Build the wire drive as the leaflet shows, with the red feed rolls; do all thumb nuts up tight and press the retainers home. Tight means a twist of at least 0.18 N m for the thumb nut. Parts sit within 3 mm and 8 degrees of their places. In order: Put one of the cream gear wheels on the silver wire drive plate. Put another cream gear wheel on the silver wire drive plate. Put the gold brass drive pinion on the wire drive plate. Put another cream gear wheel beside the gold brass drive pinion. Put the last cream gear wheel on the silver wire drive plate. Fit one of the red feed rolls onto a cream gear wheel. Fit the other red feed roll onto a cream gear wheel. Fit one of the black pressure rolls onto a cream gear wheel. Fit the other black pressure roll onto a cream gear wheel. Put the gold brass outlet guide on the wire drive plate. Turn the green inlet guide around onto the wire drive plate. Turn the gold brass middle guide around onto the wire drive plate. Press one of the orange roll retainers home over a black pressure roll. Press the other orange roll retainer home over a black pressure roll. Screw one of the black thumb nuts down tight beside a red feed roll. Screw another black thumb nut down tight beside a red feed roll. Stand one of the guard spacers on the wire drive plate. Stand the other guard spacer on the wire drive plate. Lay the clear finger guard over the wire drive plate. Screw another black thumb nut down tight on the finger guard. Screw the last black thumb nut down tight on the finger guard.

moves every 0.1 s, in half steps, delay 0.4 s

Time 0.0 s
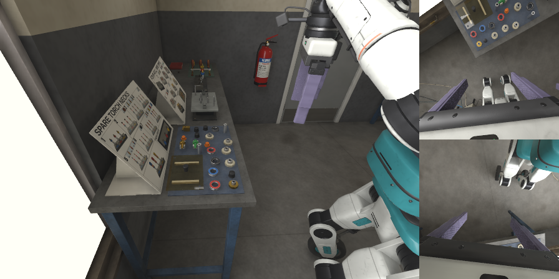C536 R605576439499600499471499404128e673506469 L557560367500600501529499596128e564526298

hold
B500500496
B500500484
B500500468
R501500502 B500500454
R503500503 L503500503 B500500443
B500500435
B500500430
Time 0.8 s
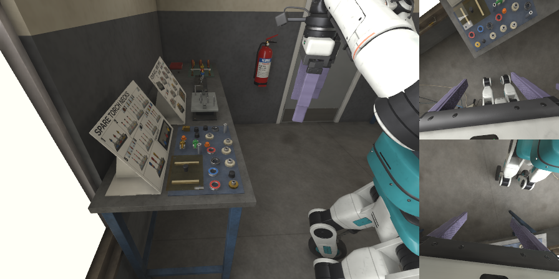C536 R608576440499600499468499405128e676506469 L558560370500600501532499595128e563526300

B500500430
B500500434
B500500441
B500500452
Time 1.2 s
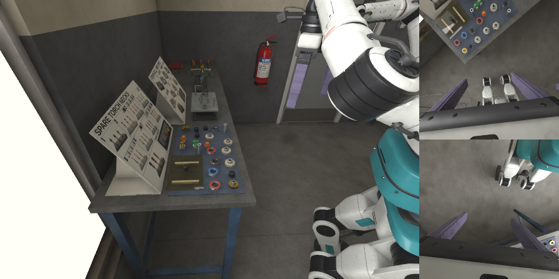C536 R626576450499600499451499413128e696506466 L564560389500600501549499587128e557526318

B500500465
R499500498 L497500500 B500500481
B502500494
R496500498 L497500497 B510500500
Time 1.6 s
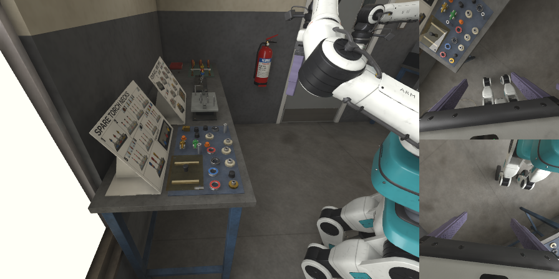C536 R646576455499600499435498424128e719506457 L574560408500600501565500576128e554526341

B522500501
B534500500
B545500500
B553500500
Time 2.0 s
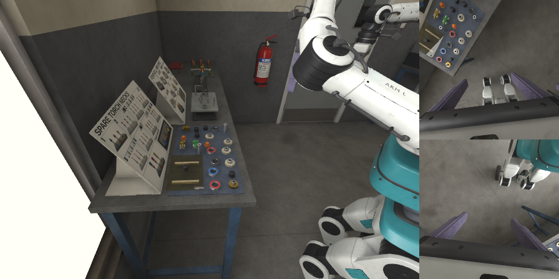C536 R651576456499600499432499427128e727506453 L577560413500600501568500573128e553525349

B559500500
B563500500
B565500500
B564500499
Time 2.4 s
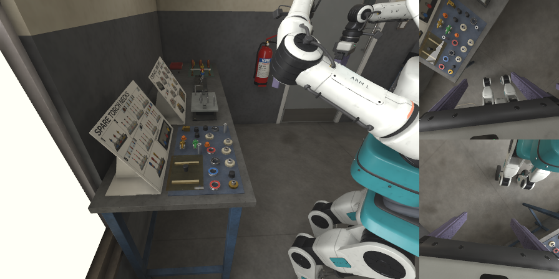C536 R639576467499600499432499427128e716506463 L565560424500600501568499573128e543526357

B560500499
B555500500
B547500500
B538500500
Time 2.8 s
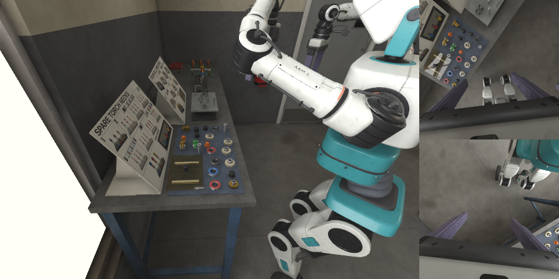C536 R619576486499600499432499427128e696506481 L545560443500600501568499573128e524526376

B526500500
B514500500
B504500502
B500500509
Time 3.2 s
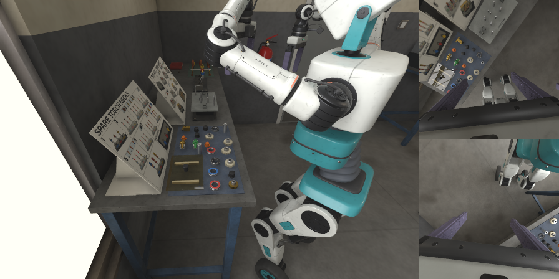C536 R602576502499600499432499427128e679506498 L528560459500600501568499573128e506526393

B499500519
B500500530
B501500540
B501500549
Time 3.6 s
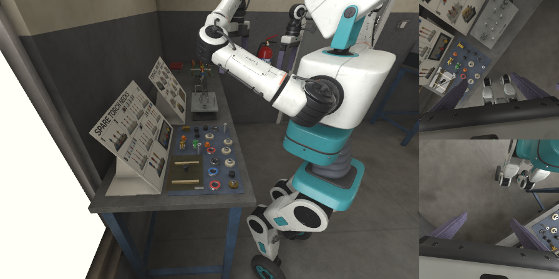C536 R598576506499600499432499427128e673506503 L524560462500600501568499573128e500526398

L499500498 B500500557
R497500500 B500500564
B500500570
B500500575
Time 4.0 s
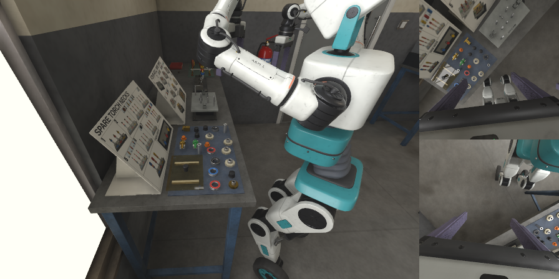C536 R587576504499600499440499420128e664506508 L518560452500600501560499580128e501526388

B500500578
B500500579
L499500498 B500500579
B500500577
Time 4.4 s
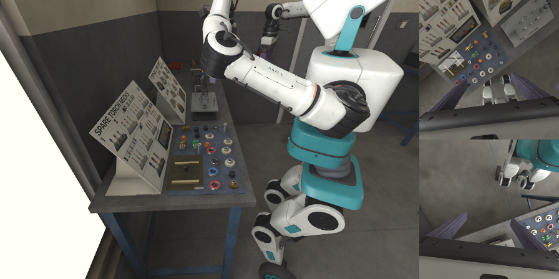C536 R566576496499600499457499410128e641505515 L509560432500600501543499590128e504526367

B500500574
B500500570
L501500502 B500500565
B500500558
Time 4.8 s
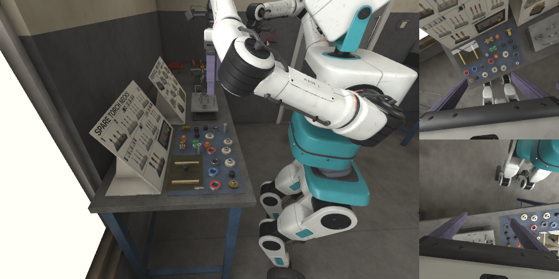C536 R543576482500600499480499402128e612505519 L503560406500600501520499598128e515526341

B500500550
R501500502 B500500541
B500500531
L500500503 B500500520
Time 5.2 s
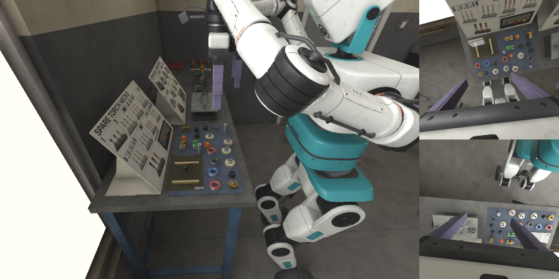C536 R527576466500600499500499400128e586505515 L504560383499600501500499600128e529526322

R501500502 B500500510
hold
hold
hold
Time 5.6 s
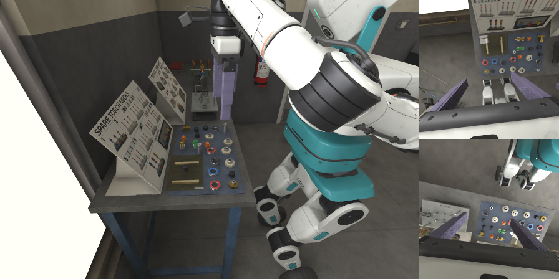C536 R520576455500600499512499401128e571505511 L506560371499600501488499599128e539526311

hold
R500498500 L500498500
R500486500e500486500 L500486500e500486500
R500470500e500468500 L500470500e500470500
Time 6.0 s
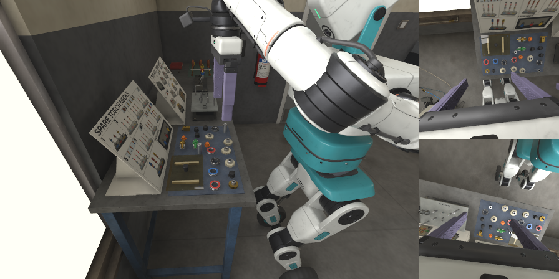C536 R520576455500600499513499401128e569506511 L506560370499600501487499599128e540526310

R500458500e500458500 L500458500e500458500
R500456500e500458500 L500456500e500458500
R500462500e498460501 L500462500e499460498
R500478500e498474501 L500478500e500474497
hold
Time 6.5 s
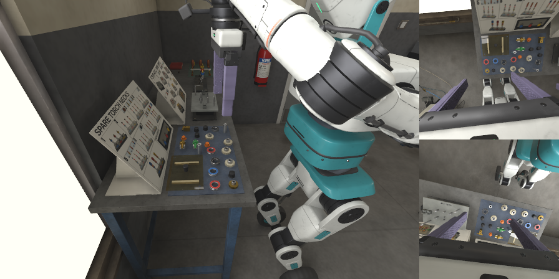C536 R520571455500600499513499401128e570502511 L506555370499600501487499599128e540522311

hold
hold
hold
hold
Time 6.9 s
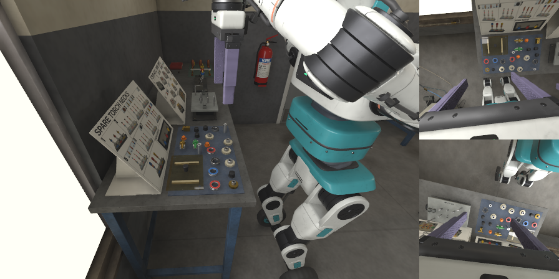C536 R520565455500600499513499401128e569494511 L506549370499600500487499599128e540514310

L505500491500498500500
L511502478500494500500e513492474
L523506458500486500500e529482450
L534508441500480500500e545474432
L540510426500476500500e562470421
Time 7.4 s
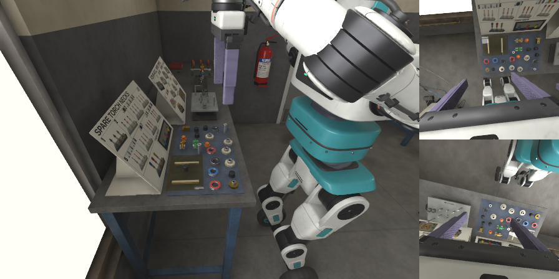C536 R520565455500600499513499401128e569494511 L506549370499600501487499599128e541514310

L544510418500474500500e575468421
L547510415502472499500e582474423
L550510415502470499500e575492428
L550510415500472497500e569512433
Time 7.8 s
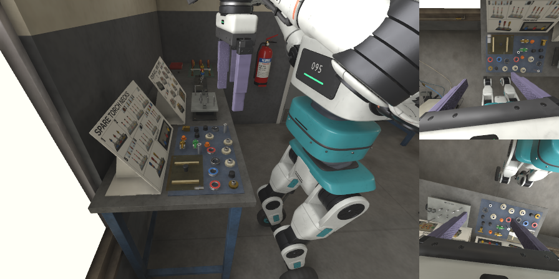C536 R520565455500600499513499401128e569494511 L511550361499600500478500598128e547511300

L548508414499472498500e566522438
L548508414499472498500e566530441
L547510415499472498500e568534447
L547512412499472498500e569538451
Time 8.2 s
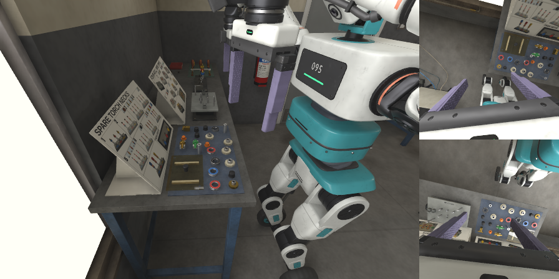C536 R520565455500600499513499401128e569494511 L521553343498600501458499591128e564507283

L547510412499472498500e571542457
L548510414499472498500e571544463
L547512415499472498500e570544469
L542510422499474498500e569530477
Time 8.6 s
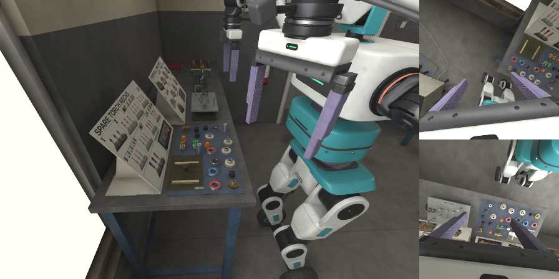C536 R520565455500600499513499401128e569495511 L531555324499600501440499580128e579513270

L535510432499478498500e567516487
L524508454499486498500e550506495
L516504472497492500500e530502499
L507500486497496500500e513500500
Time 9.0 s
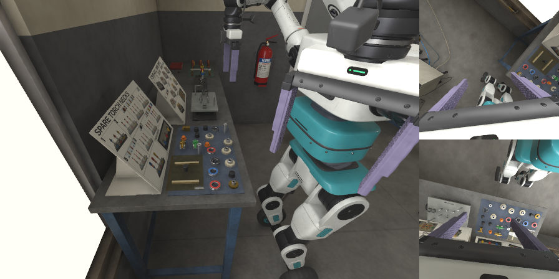C536 R520565455500600499513499401128e569494511 L542557305499600501424498565128e595523261

L501500494e503498500
hold
L500500500
hold
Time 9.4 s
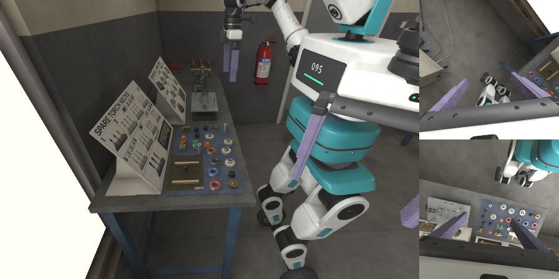C536 R520565455500600499513499401128e569495511 L548559294499600500417499555128e606526260

R500500503500502500500
R498500507500508500500
R496498514498514501500
R494498521497522503500
R493498529497530503500
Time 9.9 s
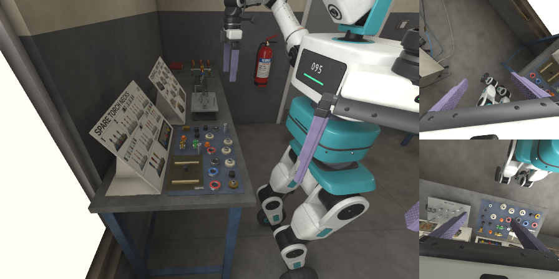C536 R520565455500600499513499401128e569495511 L548559294499600500416499555128e607525260

R492500535497538503500
R493500539495546504500
R494504543494552502500
R494508546491556502500
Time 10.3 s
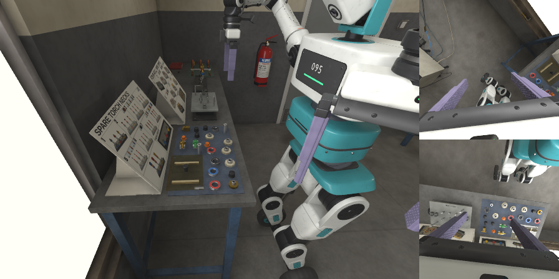C536 R519564458499600498502498400128e571496513 L548559294499600500416499555128e607526260

R494510549490560500500
R495516548487564497500
R497522547488568495500
R497528541486570493500e518558529
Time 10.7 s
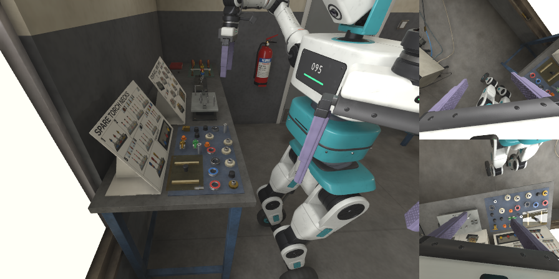C536 R517565466496600494469493405128e577501518 L548559294499600500416499555128e607526260

R497534534485572491500e513568528
R497540525486572489500e506570523
R497544515485570484500e500570518
R494548505485570481500e491570515
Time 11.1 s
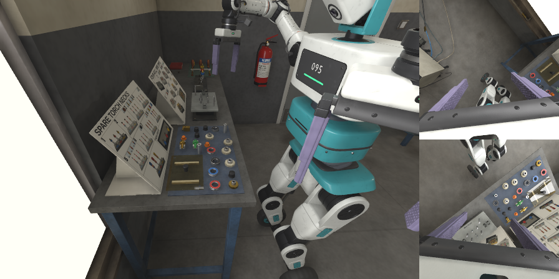C536 R516568476493599488428486432128e582511525 L548559294499600500416499555128e607526260

R491552495486568480500e482572510
R488552482488564479500e474572503
R487552472488562476500e465572498
R487550462493558475500e455572493
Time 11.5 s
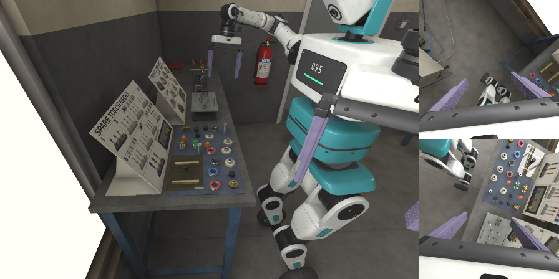C536 R515577482493598479403489480128e584527530 L548559294499600500416499555128e607526260

R482544453495554475500e447558486
R480538447499550477500e444546482
R482534443502548477500e441540476
R483528441506544479500e439532473
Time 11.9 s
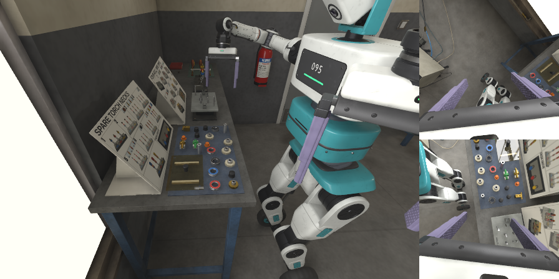C536 R513588478497596472405506530128e578542531 L548559294499600500416499555128e607525260

R480524441509542482500e438522468
R482518443511540486500e438516465
R481514446514538489500e441506466
R482510450515534493500e442500464
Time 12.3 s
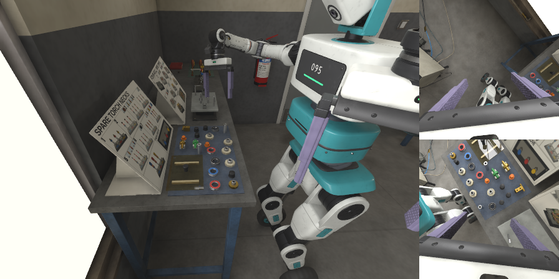C536 R509597467503596471426522563128e566554527 L548559294499600500416499555128e607525260

R483506454516532495500e448496465
R486502460516530497500e452490464
R485500466516526500500e458486467
R486500470515524503500e462486469
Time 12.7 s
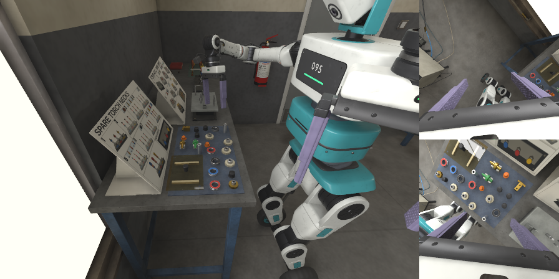C536 R505601454507597478451522584128e552557519 L548559294499600500416500555128e607525260

R488498476514522504500e469486471
R489496480512518505500e474484475
R490496485509516505500e478486479
R493498488508512504500e483490486
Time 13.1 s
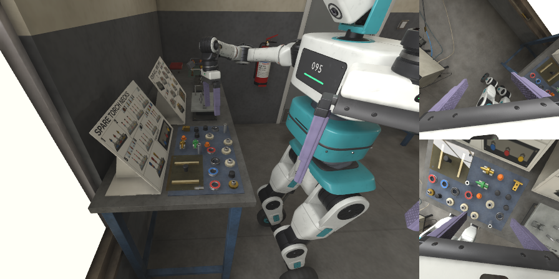C536 R502602445506599489471512595128e541555511 L548559294499600500416499555128e607525260

R494498492505508503500e490492490
R496496495504506502500e494494492
Re497496497
R500502500500500500500
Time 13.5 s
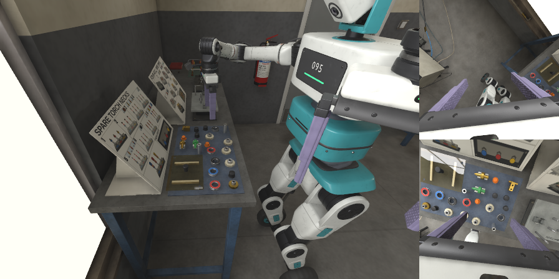C536 R499601441501600498486502599128e535552506 L548559294499600500416499555128e607525260

hold
hold
R500500500500500500460
R500500500500500500460
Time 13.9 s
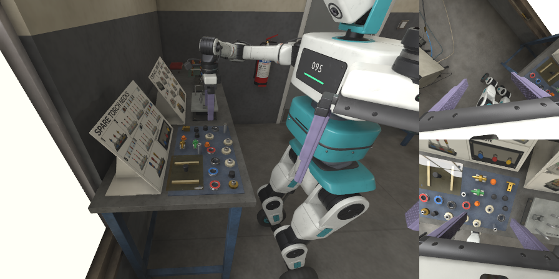C536 R498601440500600502491498600128e533551504 L548559294499600500417499555128e607525260

R499500498500500500460
hold
R500500500500500500460
R500500500500500500460
R500500500500500500460
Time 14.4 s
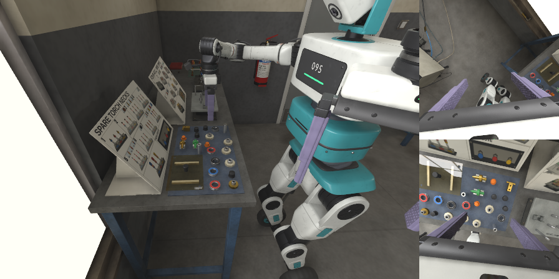C536 R498601440500600501490499600128e534551504 L548559294499600500416499555128e607525260

R500500500500500500469
hold
hold
hold
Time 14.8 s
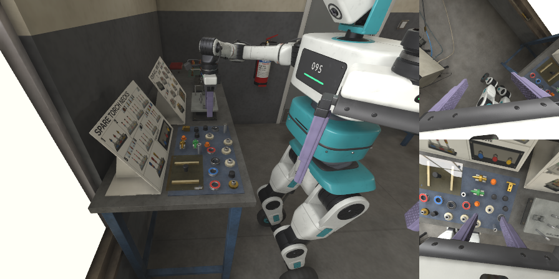C536 R498601439500600501490499600055e533551504 L548559294499600500416499555128e607525260

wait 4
R500502500
hold
hold
R503500500
hold
R500500500
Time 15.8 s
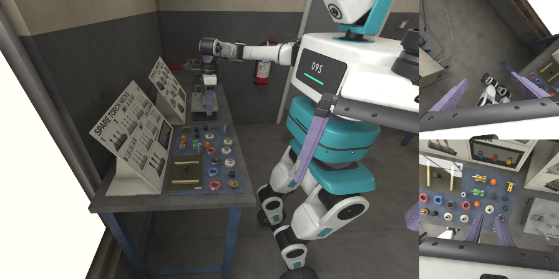C536 R498601439500600501490499600035e533551504 L548559294499600500416499555128e607525260

hold
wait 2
R499500498
hold
R500500500
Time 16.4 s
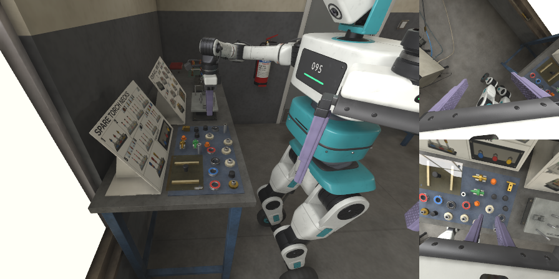C536 R498601439500600501490499600035e534551504 L548559294499600500416499555128e607525260

R501500502
hold
hold
R500502500
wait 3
R500502500
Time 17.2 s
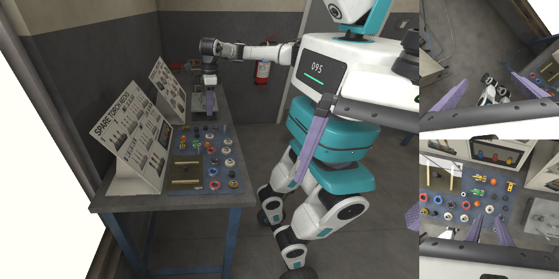C536 R498601439500600501490499600035e534551504 L548559294499600500416499555128e607525260

hold
hold
hold
hold
hold
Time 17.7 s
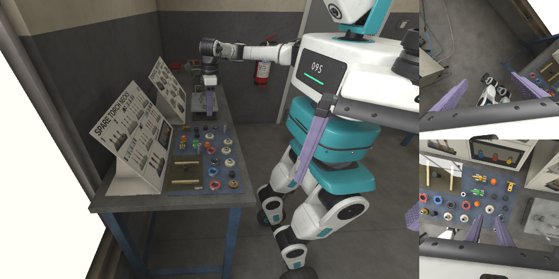C536 R498602440500600501490499600035e534551504 L548559294499600500416499555128e607525260

hold
R498502501
hold
hold
R499500498
hold
R500500500
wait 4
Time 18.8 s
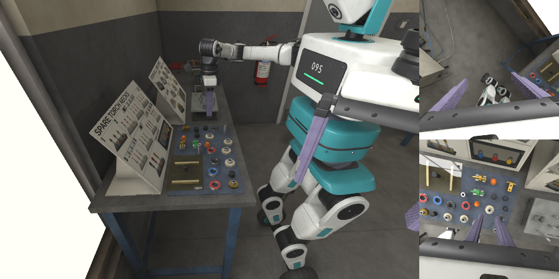C536 R498602440500600502490498600035e534551504 L548559294499600500416499555128e607525260

hold
R500502500
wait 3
R503500500
hold
R500500500
hold
hold
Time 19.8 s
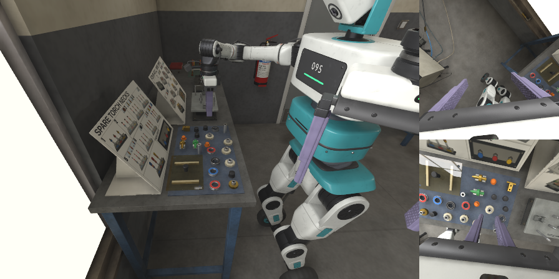C536 R498602440500600501490499600035e534552504 L548559294499600500416499555128e607525260

hold
hold
hold
R500502500
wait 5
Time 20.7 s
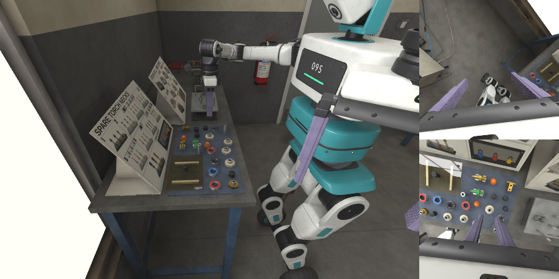C536 R498602440500600501490499600035e534552504 L548559294499600500416499555128e607525260

hold
hold
R500502500
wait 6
R500502500
hold
hold
hold
hold
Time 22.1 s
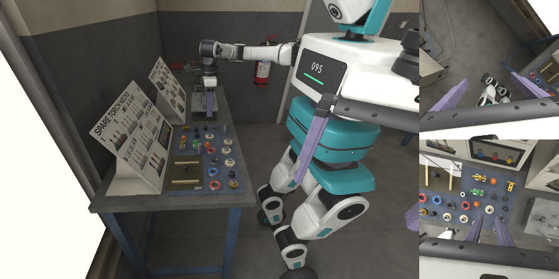C536 R498603440500600501490499600035e534552504 L548559294499600500416499555128e607525260

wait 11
R499502498
hold
hold
hold
hold
R501502502
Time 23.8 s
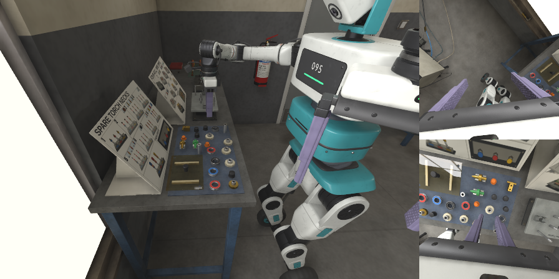C536 R498603439500600501490499600035e534552504 L548559294499600500416499555128e607525260

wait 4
R499500498
hold
R500500500
hold
R500502503
hold
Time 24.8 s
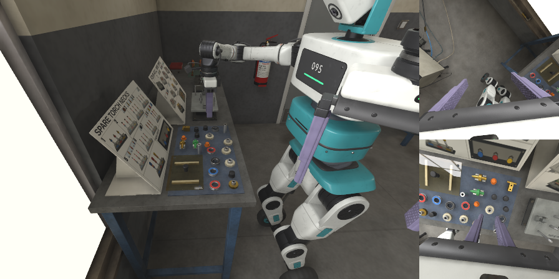C536 R498604439500600501490499600035e534552504 L548559294499600500416499555128e607525260

R500500500
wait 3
R500502500
hold
hold
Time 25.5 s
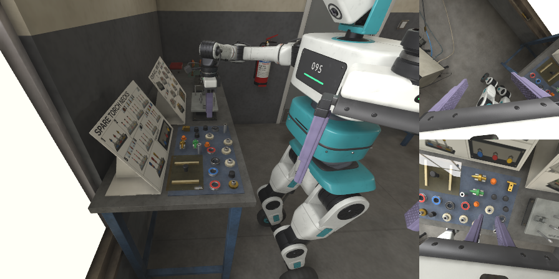C536 R498604440500600501490499600035e534552504 L548559294499600500416499555128e607525260

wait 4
R500502500
hold
R502502499
hold
hold
hold
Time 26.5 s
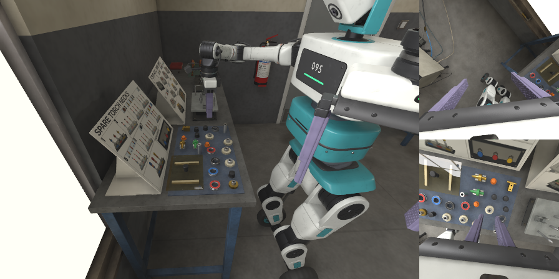C536 R498604440500600501490499600035e534552504 L548559294499600500416499555128e607525260

hold
R500500503
hold
R500500500
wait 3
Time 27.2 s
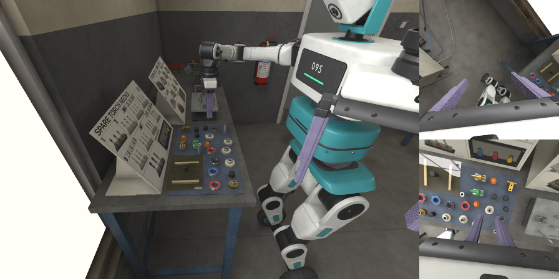C536 R498604440500600502490498600035e534552504 L548559294499600500416499555128e607525260

hold
hold
hold
R500502500
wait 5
